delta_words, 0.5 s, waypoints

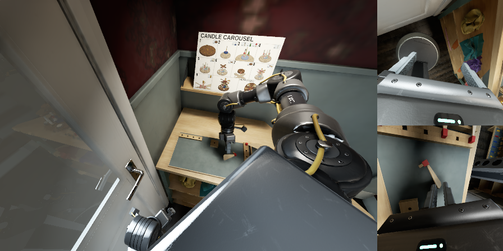R 226 664 434, 12 92 -38, 4 -38 -92, 16. L -111 690 91, 9 97 24, 72 -23 66, 110. Base. Head -38 47. Camera 749, 0 73 69, 100 0 0

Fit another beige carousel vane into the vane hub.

R right 10 up 3 near 3 tipaway 21 cw 29 tipleft 1 open 76 L left 1 tipaway 0 B500500500
